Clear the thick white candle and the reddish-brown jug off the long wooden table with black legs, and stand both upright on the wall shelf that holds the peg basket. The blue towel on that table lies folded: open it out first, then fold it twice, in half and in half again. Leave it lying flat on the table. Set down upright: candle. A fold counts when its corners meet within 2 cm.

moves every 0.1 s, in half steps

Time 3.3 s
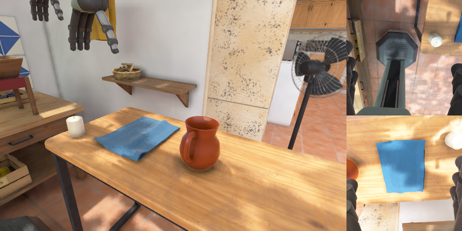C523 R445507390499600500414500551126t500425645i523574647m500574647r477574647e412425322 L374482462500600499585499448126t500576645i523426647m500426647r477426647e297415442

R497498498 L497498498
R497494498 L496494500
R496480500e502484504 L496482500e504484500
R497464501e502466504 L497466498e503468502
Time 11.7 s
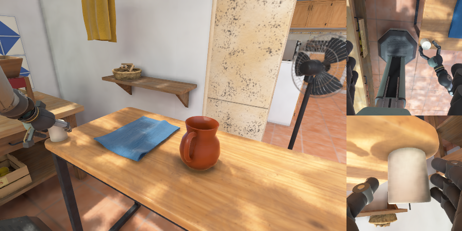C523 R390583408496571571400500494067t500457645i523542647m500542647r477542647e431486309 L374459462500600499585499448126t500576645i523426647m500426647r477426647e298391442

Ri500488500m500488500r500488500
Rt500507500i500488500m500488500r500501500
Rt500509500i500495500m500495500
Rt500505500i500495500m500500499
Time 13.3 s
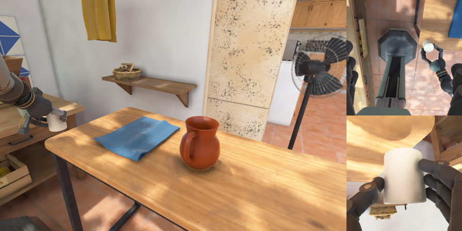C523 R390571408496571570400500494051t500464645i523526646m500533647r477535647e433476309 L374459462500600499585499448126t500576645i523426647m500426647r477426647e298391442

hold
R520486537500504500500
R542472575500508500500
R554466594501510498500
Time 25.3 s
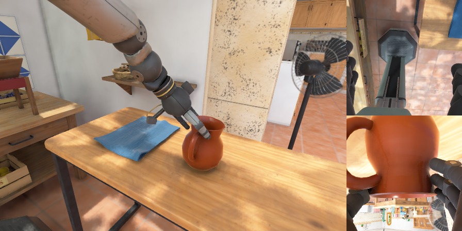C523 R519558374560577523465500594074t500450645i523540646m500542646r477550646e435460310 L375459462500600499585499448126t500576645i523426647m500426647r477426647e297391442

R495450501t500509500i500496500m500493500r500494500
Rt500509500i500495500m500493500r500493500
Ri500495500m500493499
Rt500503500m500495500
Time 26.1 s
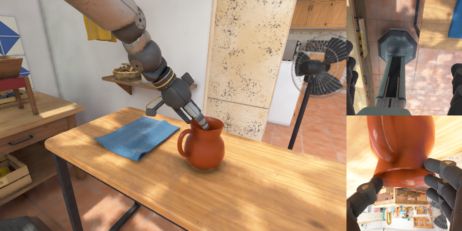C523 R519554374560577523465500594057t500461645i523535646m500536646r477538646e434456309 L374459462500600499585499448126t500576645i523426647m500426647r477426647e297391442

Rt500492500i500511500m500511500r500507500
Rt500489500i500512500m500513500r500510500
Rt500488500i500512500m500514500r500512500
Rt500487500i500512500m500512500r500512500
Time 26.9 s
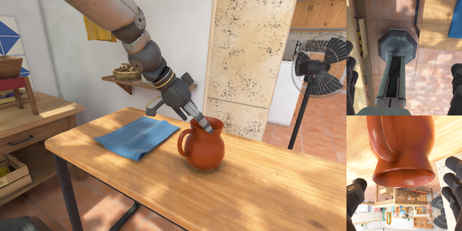C523 R519554375560577523465500594109t500437645i523563647m500563647r477563647e434456309 L374459462500600499585499448126t500576645i523426647m500426647r477426647e297391442

hold
hold
hold
hold
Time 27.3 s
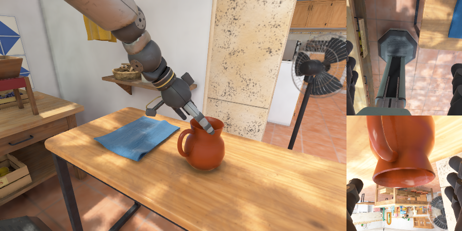C523 R519554375560577523465500594116t500433645i523566647m500566647r477566647e434456309 L374459462500600499585499448126t500576645i523426647m500426647r477426647e297391442

hold
R502504501
R508520502
R512532503
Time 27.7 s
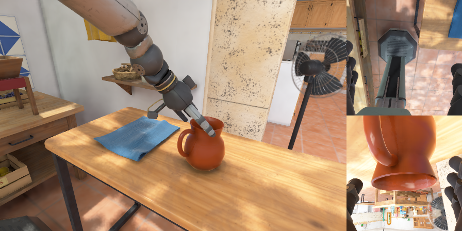C523 R520558375560577523465500594116t500432645i523566647m500566647r477566647e435459310 L374459462500600499585499448126t500576645i523426647m500426647r477426647e297391442

R514534504
R514534504
R514534504
R510524503
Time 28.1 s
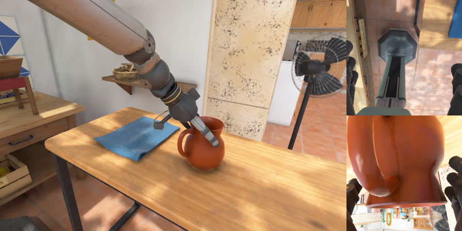C523 R524565376560577523465500594116t500432645i523566647m500566647r477566647e436468312 L374459462500600499585499448126t500576645i523426647m500426647r477426647e297391442

R502510501
hold
hold
hold
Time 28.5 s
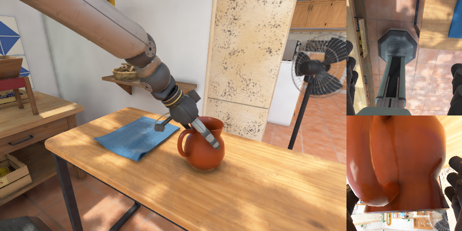C523 R525566376560577523465500594116t500432645i523566647m500566647r477566647e436469313 L374459462500600499585499448126t500576645i523426647m500426647r477426647e297391442

Rt500505500i500496500m500497500r500496500
Rt500508500i500493500m500493500r500493500
Rt500511500i500490500m500490500r500490500
Rt500510500i500489500m500489500r500489500
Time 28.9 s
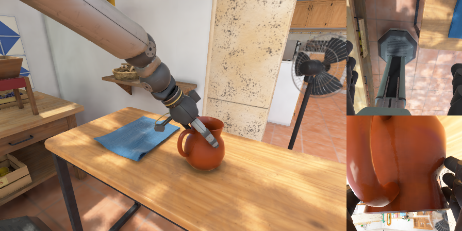C523 R525566376560577523465500594101t500440645i523558647m500559647r477558647e436469313 L374459462500600499585499448126t500576645i523426647m500426647r477426647e297391442

Ri500489500m500488500r500489500
Rt500506500i500501500m500488500r500488500
Rt500505500i500502500m500488500r500488500
Rt500498500m500494500r500488500
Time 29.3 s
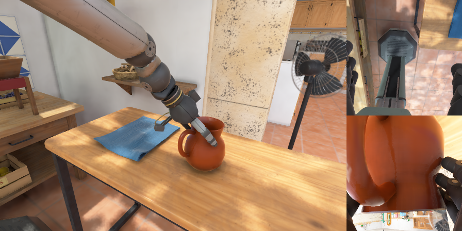C523 R524566376560577523465500594086t500445645i523557646m500548647r477547647e436469313 L374459462500600499585499448126t500576645i523426647m500426647r477426647e297391442

Rt500504501i500493500m500497500r500498500
Rt500515501i500487501m500494500r500496500
Rt500525500i500484501m500491500r500494500
R498498499t500523500m500490500r500491500
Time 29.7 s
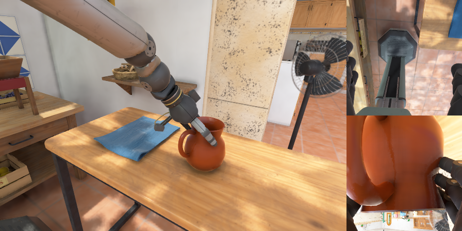C523 R524566376560577522465500594083t500446646i523552647m500547646r477547647e436469313 L374459462500600499585499448126t500576645i523426647m500426647r477426647e297391442

R498486499t500526498i500483499m500485499r500486499
R498466499m500484499r500485499
R500446500i500483499r500484498
R499436502i500488500r500483499
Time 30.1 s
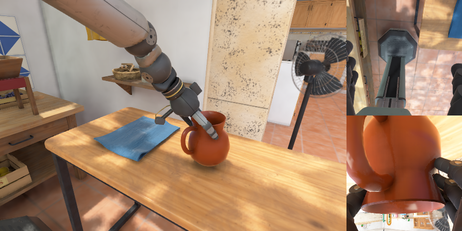C523 R525559376560577522465500594078t500448646i523547646m500544646r477546647e436465312 L375459462500600499585499448126t500576645i523426647m500426647r477426647e297391442

R493448500
hold
R497490498
hold
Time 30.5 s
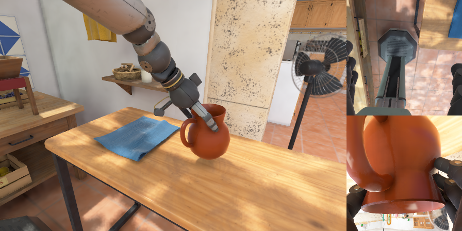C523 R524555376560577523465500594078t500449645i523547646m500544646r477546647e435462311 L374459462500600499585499448126t500576645i523426647m500426647r477426647e297391442

hold
R497494501
R494490506
R486472540498496499500
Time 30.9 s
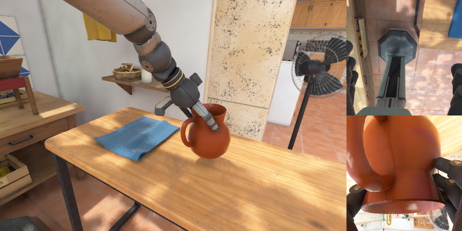C523 R524554377560577522465500594078t500448645i523547646m500544647r477546647e435462311 L374459462500600499585499448126t500576645i523426647m500426647r477426647e297391442

R479454576499492502500
R477444595498492503500
R476446597498492503500
R476446597499490502500
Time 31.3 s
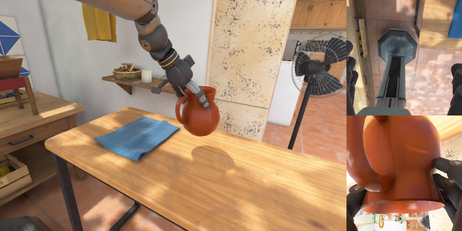C523 R520545395557578525460500591078t500448645i523547646m500544647r477546647e437470316 L374459462500600499585499448126t500576645i523426647m500426647r477426647e297391442

R476446593499490502500
R475444594498490503500
R474444596498490503500
R476446597499492502500
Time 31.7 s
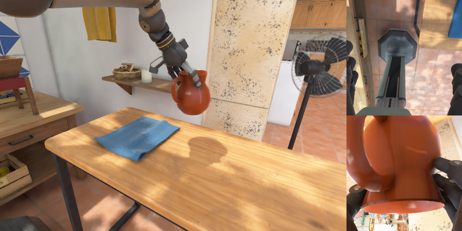C523 R515533418553580528452501588078t500448645i523547646m500544647r477546647e441481330 L374459462500600499585499448126t500576645i523426647m500426647r477426647e297391442

R476450597499492502500
R474458596499492502500
R473466598499492502500
R472476600499492502500
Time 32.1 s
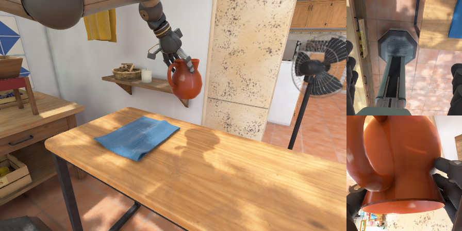C523 R511526436550581530448501585078t500448645i523547646m500544647r477546647e443484350 L374459462500600499585499448126t500576645i523426647m500426647r477426647e297391442

R470484603499492502500
R470492603499492502500
R470494603499494502500
R469496605499494502500
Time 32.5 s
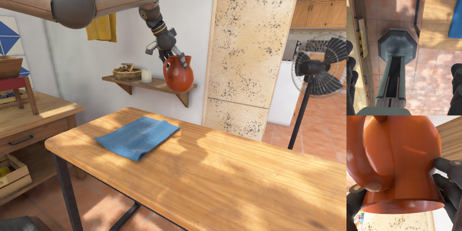C523 R505525462546583532443500582078t500448645i523547646m500544647r477546647e441483371 L374459462500600499585499448126t500576645i523426647m500426647r477426647e297391442

R470496603500494500500
R469496605500494500500
R469496602499494502500
R469496605499492502500
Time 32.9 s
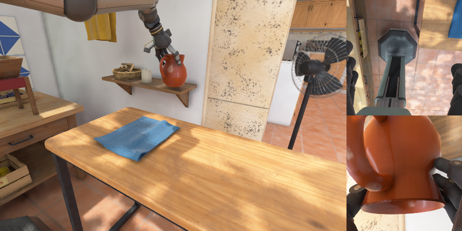C523 R499526485543584533439500579078t500448645i523547646m500544647r477546647e434478391 L374459462500600499585499448126t500576645i523426647m500426647r477426647e297391442

R471496601500492500500
R475494583
R480496562501496498500e437454581
R483498553500496500500e441468565
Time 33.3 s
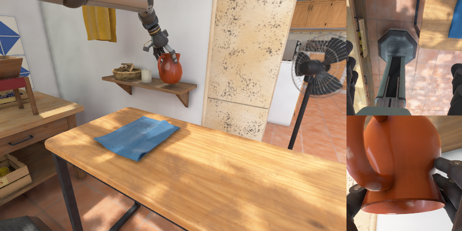C523 R495526503542584535435500576078t500448645i523547646m500544647r477546647e422467411 L374459462500600499585499448126t500576645i523426647m500426647r477426647e297391442

R483510537500496500500e460490541
R484524516
R495526504
R497524501
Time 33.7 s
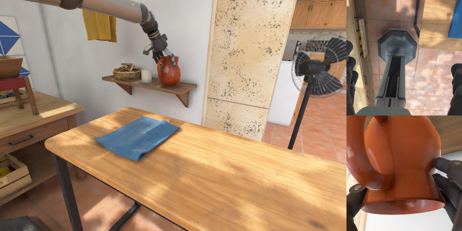C523 R494532508541584535435500576078t500449645i523546647m500544647r477546647e416468417 L374459462500600499585499448126t500576645i523426647m500426647r477426647e297391442

R495514497500500500500
R493502496
hold
R492500493
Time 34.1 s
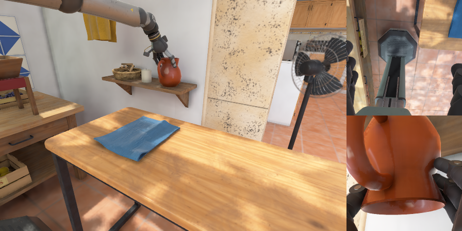C523 R495532508541584535435500576078t500448645i523546647m500544647r477546647e416471417 L374459462500600499585499448126t500576645i523426647m500426647r477426647e297391442

hold
hold
R492502493t500520499i500492500m500489500r500486499
Rt500508500i500497500m500495500r500494500
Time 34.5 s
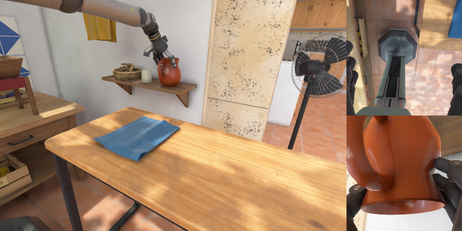C523 R495532508541584535435500576078t500448645i523546646m500544647r477546647e416471417 L374459462500600499585499448126t500576645i523426647m500426647r477426647e297391442

Rt500499500i500501500m500501500r500501500
hold
Ri500501500m500501500r500501500
Rt500501500i500501500m500501500r500501500
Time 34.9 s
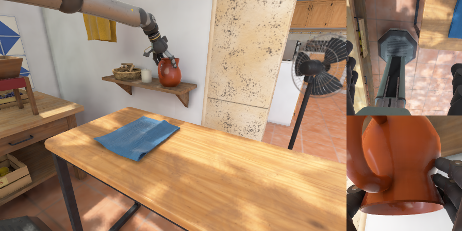C523 R495533508541584535435500576082t500446645i523548646m500545646r477547647e416471417 L374459462500600499585499448126t500576645i523426647m500426647r477426647e297391442

Rt500499500i500502500m500503500r500503500
Rt500495500i500507500m500508500r500506500
Rt500492500i500512500m500513500r500510500
Rt500488499i500512500m500514500r500512500
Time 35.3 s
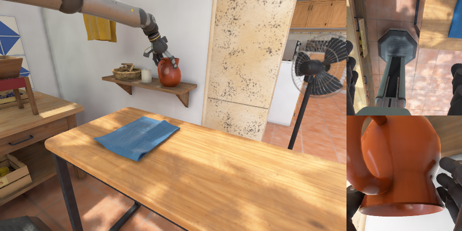C523 R494533508541584535435500576096t500441645i523556647m500555647r477554647e416471417 L374459462500600499585499448126t500576645i523426647m500426647r477426647e297391442

Rt500489500i500511500m500512500r500512500
Rt500493500i500506500
Rt500497500
Rt500501500
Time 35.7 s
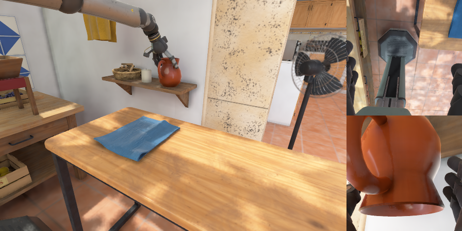C523 R494533508541584535435500576113t500433645i523564647m500564647r477564647e416471417 L374459462500600499585499448126t500576645i523426647m500426647r477426647e297391442

hold
hold
hold
hold
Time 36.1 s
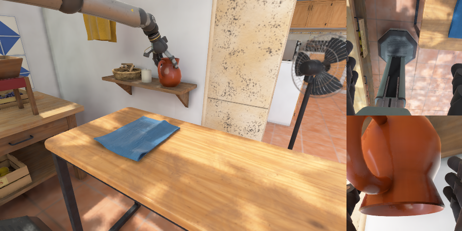C523 R495533508541584535435500576112t500434645i523564647m500564647r477564647e416471417 L374459462500600499585499448126t500576645i523426647m500426647r477426647e297391442

hold
R486476488e517534478
R475458479e533552459
R469454473e527550462
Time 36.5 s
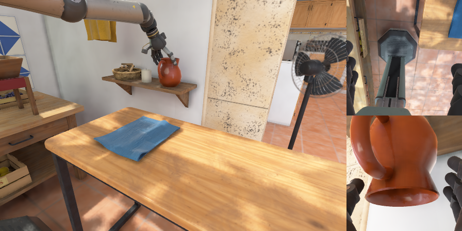C523 R492528506541584535435501576112t500434645i523564647m500564647r477564647e420477412 L374459462500600499585499448126t500576645i523426647m500426647r477426647e297391442

R467452469e514544471
R464448466t500499500i500501500m500501500
R465466457496492502500t500497500i500503500m500503500r500503499
R468494447489480503500
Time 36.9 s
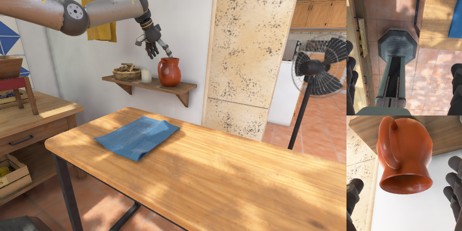C523 R487520499540584535433501574114t500433645i523565647m500565647r477564647e422487405 L374459462500600499585499448126t500576645i523426647m500426647r477426647e297391442

R476522438486470504500
R481540433486466504500m500501500
R481550429485466503500r500501500
R480552431484466504500e500530479
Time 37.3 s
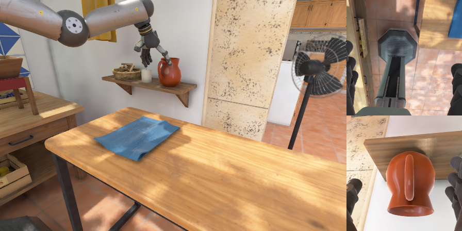C523 R483529483530589534416507554118t500431645i523567647m500567647r477567646e424495399 L375459462500600499585499448126t500576645i523426647m500426647r477426647e297391442

R480548435484468504500e493532489
R479544441486468504500e478538501
R480542442487470502500e455550518
R480546440485468503500e442554529
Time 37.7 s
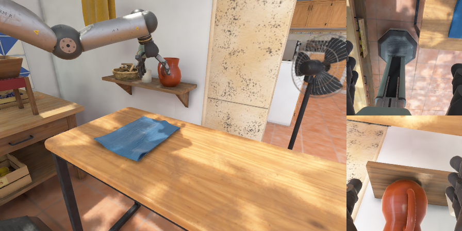C523 R480540470521593531406510533118t500431645i523567647m500567647r477567646e418504400 L374459462500600499585499448126t500576645i523426647m500426647r477426647e297391442

R478550434484468504500e442546529
R477552431485466503500e451540518
R478550430483466502500e459536506
R481550429483466502500e466536494
